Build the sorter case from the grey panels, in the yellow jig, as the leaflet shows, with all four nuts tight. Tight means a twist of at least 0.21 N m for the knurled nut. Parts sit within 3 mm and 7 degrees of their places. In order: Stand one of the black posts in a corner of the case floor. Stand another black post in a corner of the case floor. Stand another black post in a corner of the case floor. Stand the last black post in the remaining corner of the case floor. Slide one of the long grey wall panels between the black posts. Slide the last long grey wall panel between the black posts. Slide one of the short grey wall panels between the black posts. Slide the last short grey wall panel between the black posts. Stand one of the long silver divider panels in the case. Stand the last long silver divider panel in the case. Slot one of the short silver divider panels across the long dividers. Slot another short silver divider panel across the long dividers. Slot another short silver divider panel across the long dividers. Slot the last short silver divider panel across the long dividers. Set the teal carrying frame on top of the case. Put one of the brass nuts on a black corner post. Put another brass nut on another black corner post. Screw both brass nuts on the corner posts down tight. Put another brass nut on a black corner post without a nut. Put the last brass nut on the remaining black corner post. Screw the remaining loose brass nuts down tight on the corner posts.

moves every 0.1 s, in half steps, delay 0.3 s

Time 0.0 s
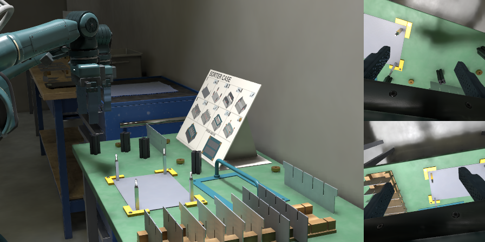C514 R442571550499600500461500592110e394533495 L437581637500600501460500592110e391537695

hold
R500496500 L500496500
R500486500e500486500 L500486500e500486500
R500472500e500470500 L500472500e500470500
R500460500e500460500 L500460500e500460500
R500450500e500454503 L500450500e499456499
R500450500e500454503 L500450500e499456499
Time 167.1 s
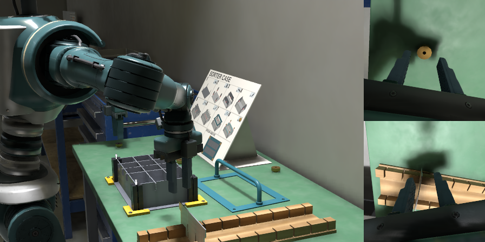C514 R496610530499600500575501566032e480536461 L436626714500600500542500409046e370537703

R519500443499532499500e452498479
R514500458500524500500e467498487
R508502474500514500500e481498493
R503502489500506500500
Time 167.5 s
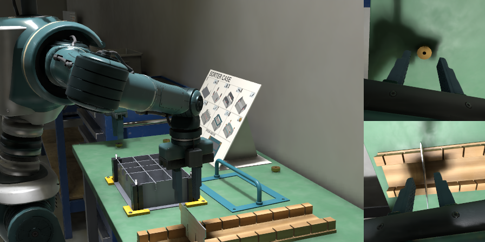C514 R500611516500600500590501543032e466534454 L436626714500600500542500409046e370538703

hold
hold
R500524500
R500546500500500500483
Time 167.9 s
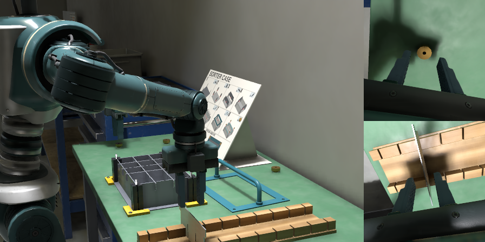C514 R502611511499600500594501535032e461534452 L436626714500600500542500409046e370537703

R500552500
R500546500
R499528499
R500508500
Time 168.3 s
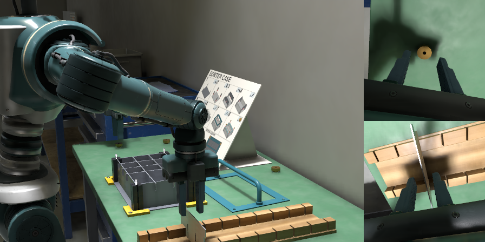C514 R502616511499600500594501535028e463533453 L436626714500600500542500409046e370537703

hold
R500500500500500500485
R500500500
hold
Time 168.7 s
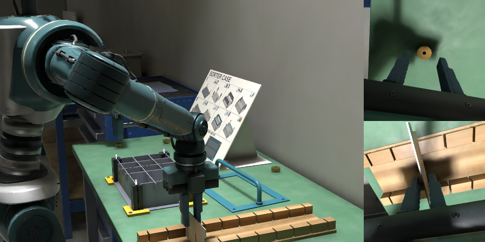C514 R502622511499600500594501535015e466534454 L436626714500600500542500409046e370537703

hold
hold
hold
R500462500
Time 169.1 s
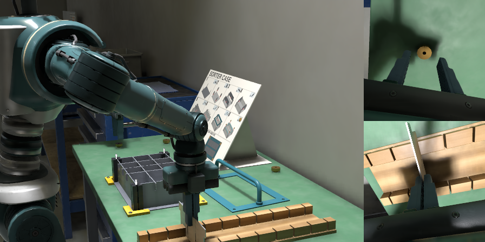C514 R502622511499600500594501535002e466534454 L436626714500600500542500409046e370537703

R500428503500498500500
R492432515499488499500
R489452529499478499500
R486472542499470501500
R485484549499464501500
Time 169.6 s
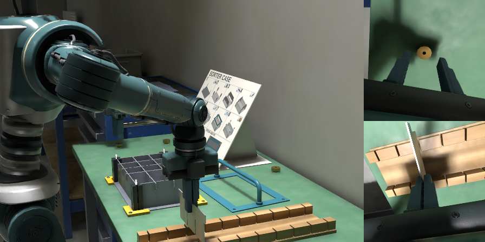C514 R502612512500600500593500536001e463533453 L436626714500600500542500409046e370537703

R485492549500464500500
R487494549500464500500
R489494550500462500500
R492492551500464500500
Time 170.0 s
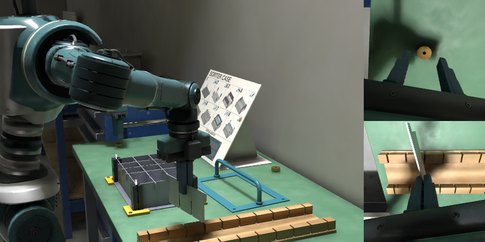C514 R499607521500600499582501557001e467533454 L436626714500600500542500409046e370537703

R492490551501464501500
R494488551501464501500
R494486551500464500500
R493484549500464500500e550500538
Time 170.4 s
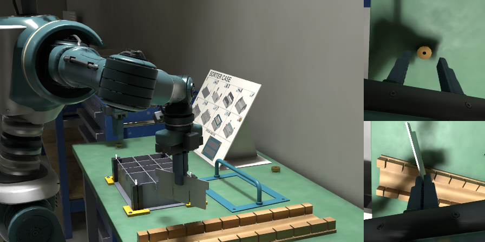C514 R496606532500600499563501578001e478535460 L436626714500600500542500409046e370537703

R490482549501464499500e547494541
R487482549501464499500
R483484550500462500500
R482484554500462500500
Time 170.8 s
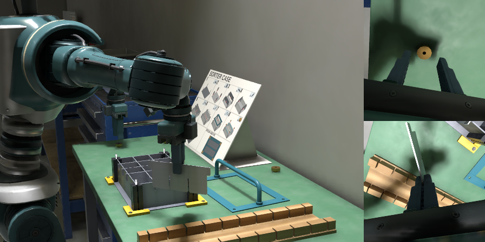C514 R495603543500600499539501592001e489536468 L436625714500600500542500409046e370537703

R478486560500464500500
R475488562500464500500
R472492565500464500500
R471496569501464501500
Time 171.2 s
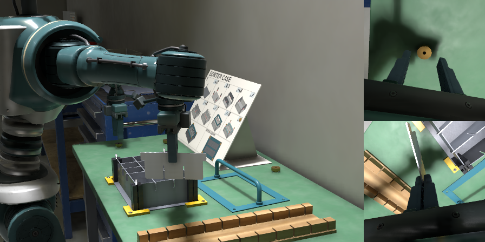C514 R491599554500600499512501599001e499535478 L436626714500600500542500409046e370537703

R471504572501464501500
R472508571500466500500e532500595
R479510557500472500500
R485508537501480501500
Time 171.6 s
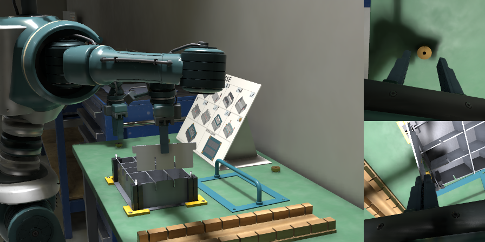C514 R485598569500600499484501599001e510535496 L436626714500600500542500409046e370537703

R492504518501490501500
hold
R500500500
R500500500500500500500
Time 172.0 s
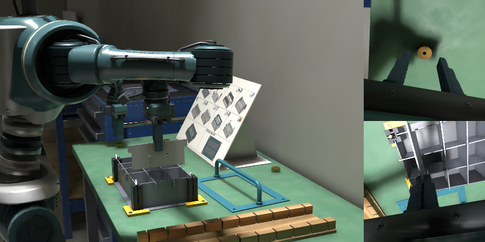C514 R481600580500600499466500594001e515536512 L436626714500600500542500409046e370537703

R500502500
R501514499
R501526499
R501528499
R500522500
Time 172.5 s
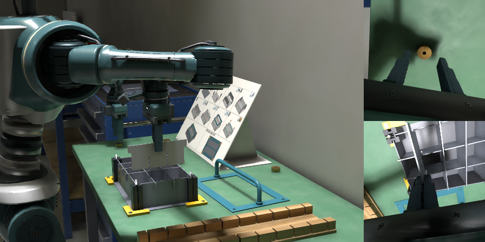C514 R481601580500600500466500594001e515537513 L436626714500600500542500409046e370537703

R500520500
R500520500
R500528500
R500536500
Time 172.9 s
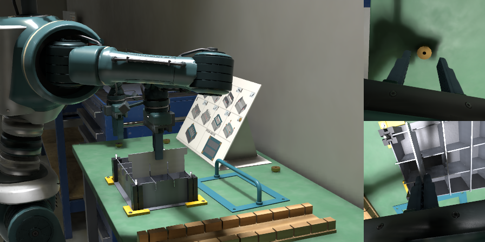C514 R481607580500600499466500594001e515540513 L436626714500600500542500409046e370537703

R500540500
R500540500
R500540500
R500536500
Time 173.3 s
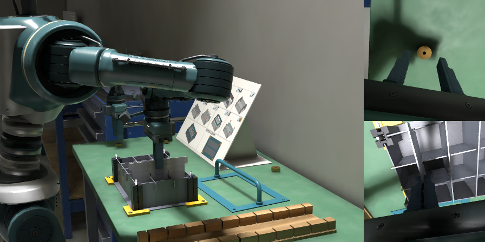C514 R481612580500600500466500594001e514543514 L436626714500600500542500409046e370537703

R500528500
R500516500
R500508500
hold
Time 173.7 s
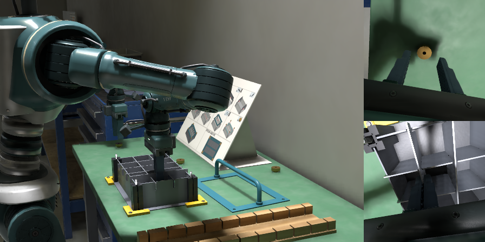C514 R481622580500600499466500594001e514548514 L436626714500600500542500409046e370537703

hold
R500500500
hold
hold
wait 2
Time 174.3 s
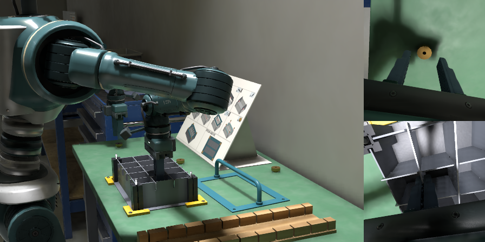C514 R481623580500600500466500594001e514549514 L436626714500600500542500409046e370537703

hold
hold
hold
R500500500500500500514
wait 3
R500492500
R499460499
R503432500500502500525
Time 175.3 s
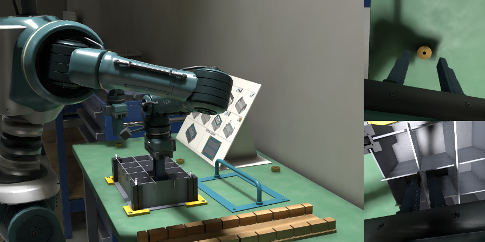C514 R481623580500600500466500594015e514549514 L436626714500600500542500409046e370537703

R515438505500512500500
R531460507500524500500
R542480511500534500500
R546494512500538500500
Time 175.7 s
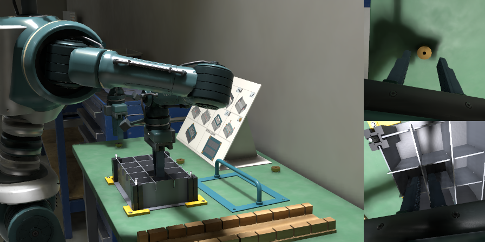C514 R481618580500600500466500594015e514545513 L436626714500600500542500409046e370537703

R546500512500538500500
R548502511500538500500
R549500513500538500500
R549500513500538500500
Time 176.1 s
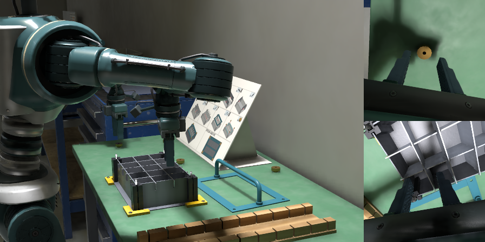C514 R490610582500600500489500599040e514542512 L436626714500600500542500409046e370537703

R547500514500538500500
R547500514500538500500
R547500514501536499500
R549500513501536499500
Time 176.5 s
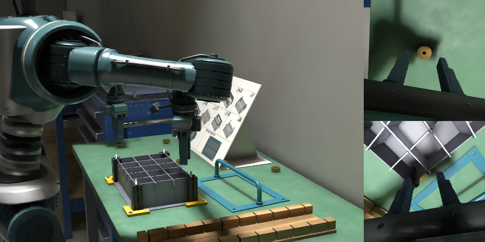C514 R500610584499600499518501598040e514543512 L436626714500600500542500409046e370537703

R549500513500538500500
R547502514499538499500e503494516
R547504514499538499500
R549504515500538500500
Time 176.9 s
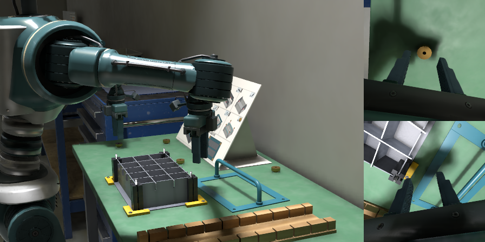C514 R509610587500600500541500591040e514543513 L436626714500600500542500409046e370537703

R547506514500538500500
R546506515501538499500
R546508515501538499500
R545508514500534500500
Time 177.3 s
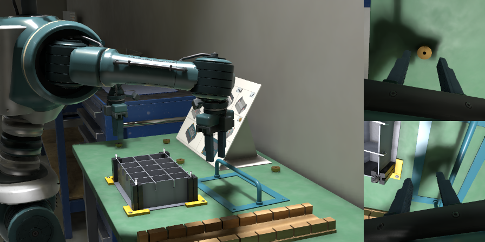C514 R520611590500600499566501575040e515543517 L436626714500600500542500409046e370537703

R536508510500528500500
R525506507500520500500
R511504503
R503502500500502497500
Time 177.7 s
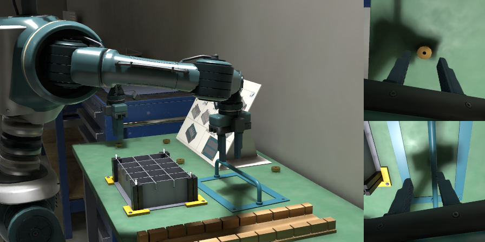C514 R531613594499600499586501551040e515544522 L436626714500600500542500409046e370537703

R500500500
R500498500500500500500
hold
R500500500
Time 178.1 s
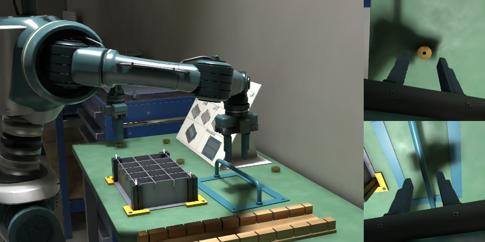C514 R534614595499600499591501542040e515545523 L436626714500600500542500409046e370537703

R500506500
R500526500
R500544500500500500485
R500548500
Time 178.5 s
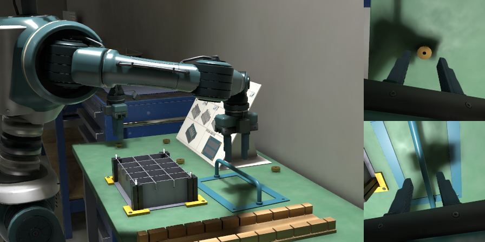C514 R534613595500600499591501542040e515545523 L436626714500600500542500409046e370537703

R500542500
R500524500
R500508500
hold
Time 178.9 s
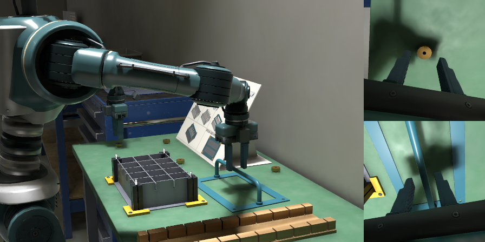C514 R534621595499600499591501542031e515548524 L436626714500600500542500409046e370537703

R500500500500500500475
hold
hold
hold
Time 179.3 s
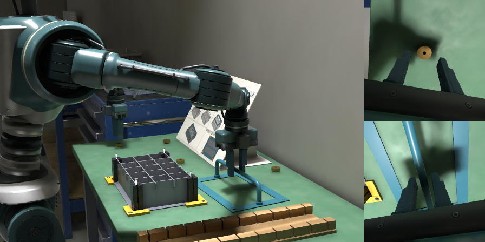C514 R534624595500600499591501542025e514550525 L436626714500600500542500409046e370537703

hold
hold
R500484500
R497466500
R488436505
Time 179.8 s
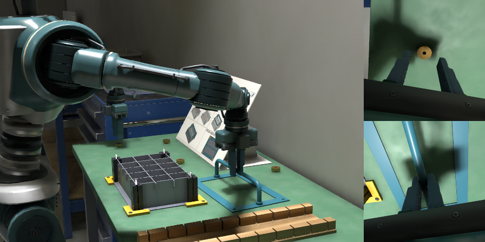C514 R534624595500600499591501542012e514550525 L436626714500600500542500409046e370537703

R471414507
R454408509
R439416509500502500500
R423432507
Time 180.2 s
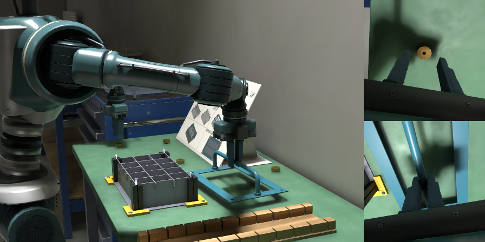C514 R533615595500600499591501542012e515547524 L436626714500600500542500409046e370537703

R411446505501504501500
R404466503501504501500e501480501
R399482502500504500500
R397494502500504500500
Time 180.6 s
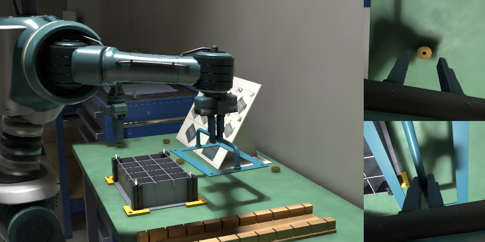C514 R518599597500600499591500541012e516540522 L436626714500600500542500409046e370537703

R398498500500504500500
R400504499499504501500
R402508499
R419510500501502501500
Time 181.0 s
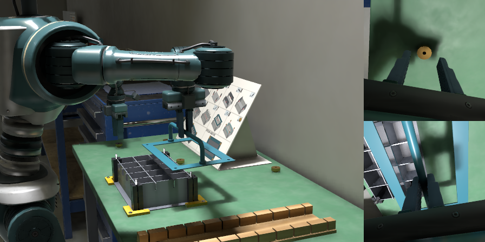C514 R496596597500600500593500537012e516538524 L436626714500600500542500409046e370538703

R442510498501502501500
R469504498
hold
hold
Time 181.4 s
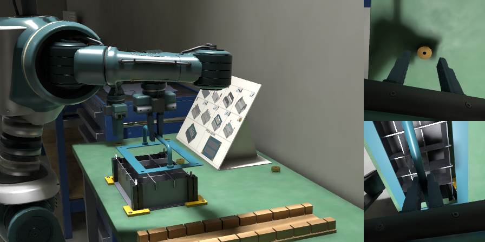C514 R477598597500600500594500535012e516540531 L436626714500600500542500409046e370538703

hold
R500508500
R500518500497502500500
R500518500
R500512500500500500500
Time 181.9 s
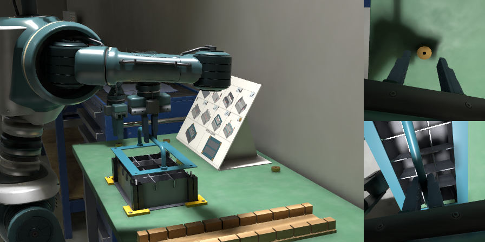C514 R475599597500600500594500535012e515541533 L436626714500600500542500409046e370538703

R500510500
R500510500
R500510500
R500508500
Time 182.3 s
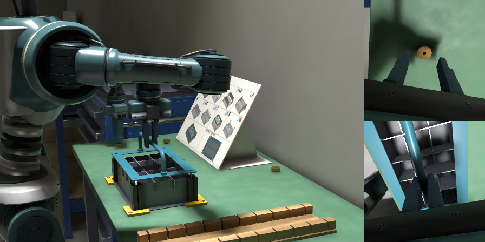C514 R475603597500600499594501534012e515543533 L436626714500600500542500409046e370538703

R500504500
hold
hold
R500496500
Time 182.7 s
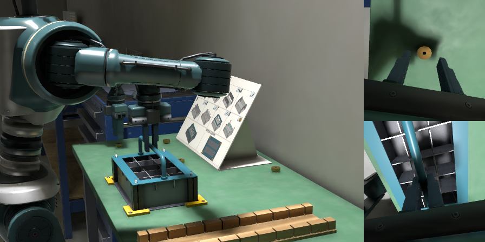C514 R475606597500600499594501534012e515544533 L436626714500600500542500409046e370538703

hold
hold
hold
R500500500500500500514
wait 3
R500490500
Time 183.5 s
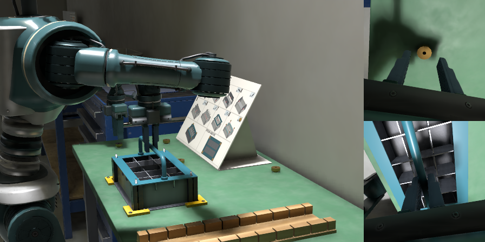C514 R475606597500600499594501534017e515544533 L436626714500600500542500409046e370538703

R499460499
R507444502501502499520
R528456510506506497500
R554480521510512496500
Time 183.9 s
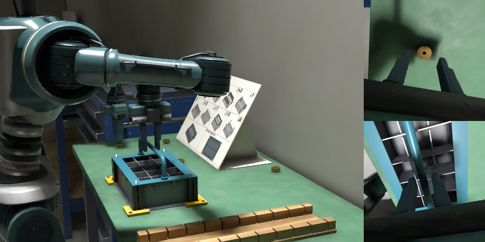C514 R475604597500600499594501534026e515544533 L436626714500600500542500409046e370538703

R579502531516520494500
R596516538519524491500
R600524539520524493500
R600530539522522494500
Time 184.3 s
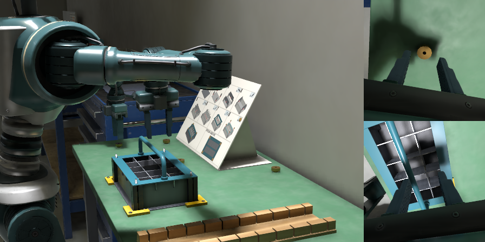C514 R481596599501600503595498530046e516539531 L436626714500600500542500409046e370538703

R597534539523522493500
R596536538523524493500
R596536538523522496500e497518497
R594536539521522497500e497520503
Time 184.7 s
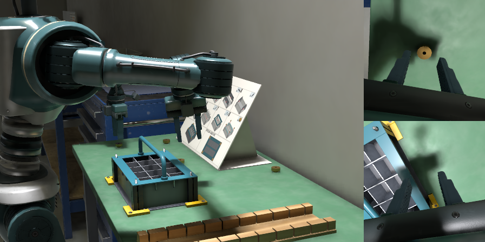C514 R505602608509598519599489509046e515543525 L436626714500600500542500409046e370538703

R596536541523522498500
R594534539523522498500
R594534539523522498500
R593532540524520500500
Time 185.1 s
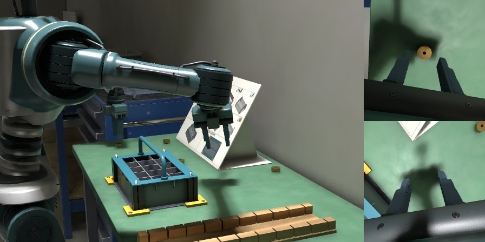C514 R525610617516593532599486490046e515548524 L436626714500600500542500409046e370538703

R593532540524520500500
R594534542525520501500
R591534542524520503500
R586530539523518501500
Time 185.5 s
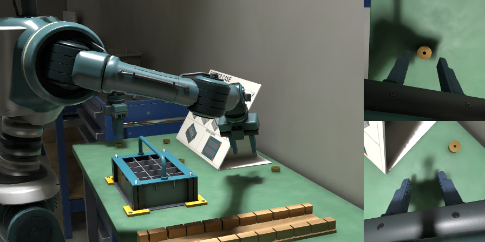C514 R546617625522587544596490472046e513555529 L436626714500600500542500409046e370538703

R565524530518514500500
R544518519514510501500
R521508511
hold
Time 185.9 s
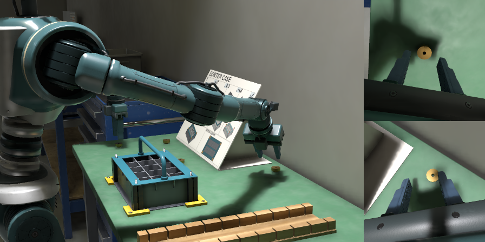C514 R563623633526580553591497460046e510561541 L436626714500600500542500409046e370538703

hold
hold
R499518501 L500518500
R499536501500500500495 L500536500500500500495
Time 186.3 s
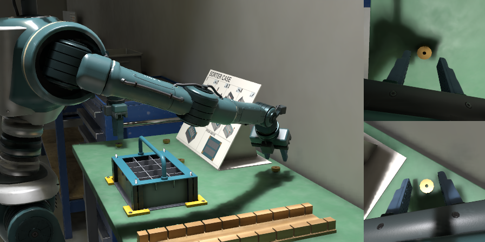C514 R569625635528577557590500456046e507563548 L436626714500600500542500409046e370538703

R499542501 L500542500
R501534501 L501534501
R499520501 L500520500
hold
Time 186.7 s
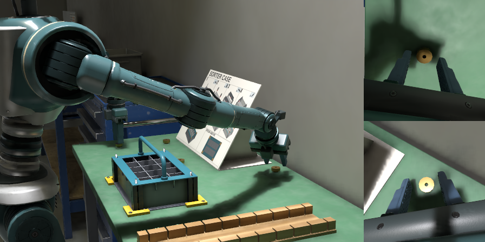C514 R569630635528577557590500456042e506565550 L436631714500600500542500409041e371539703

R501500499
R501500499500500500460 L500500500500500500460
hold
hold
